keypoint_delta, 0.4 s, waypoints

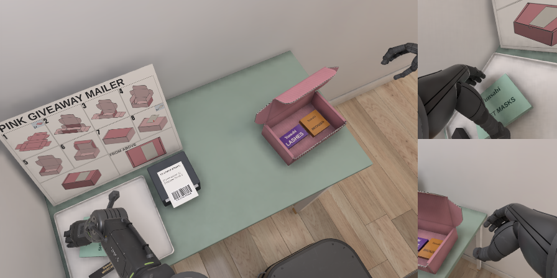R 522 766 569, -57 78 -24, -48 -8 88, 42, tips 13 12 105, 18 67 105, 3 67 105, -10 67 102, -23 69 92. L -325 919 136, 0 100 0, 100 0 4, 81, tips 13 16 101, 18 -95 101, 3 -95 103, -10 -95 99, -24 -93 82. Base. Camera 1738, 0 91 41, 100 0 0

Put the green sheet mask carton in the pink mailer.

R500500500498499504502500496t500500500m500501501r500500500l500500500 L501525501499501500499500500t500500500i500500500m500500500r500500500l500500500 B500500500
